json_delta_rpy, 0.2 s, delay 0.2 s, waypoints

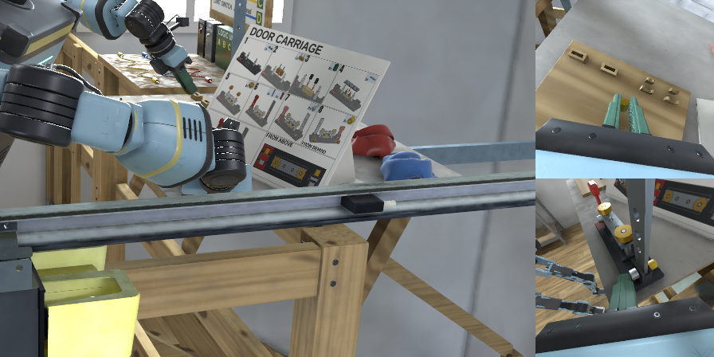R 505 -108 31, -15 78 -61, 98 19 0, 0. L 358 537 78, 47 38 -80, 63 -77 1, 15. Base. Camera 674 -1553 555, -5 95 -31, 99 8 8

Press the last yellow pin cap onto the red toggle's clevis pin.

{"right": {"position": {"x": 0.0, "y": -0.1, "z": 0.1}, "rotation": {"roll": -0.7, "pitch": -0.2, "yaw": 0.3}}, "left": {"position": {"x": 5.3, "y": -69.1, "z": 10.3}, "rotation": {"roll": -10.7, "pitch": 12.6, "yaw": 2.8}, "grip": 0.00}, "base": {"forward": 0.0, "left": -0.1, "turn_left": 0.0}}
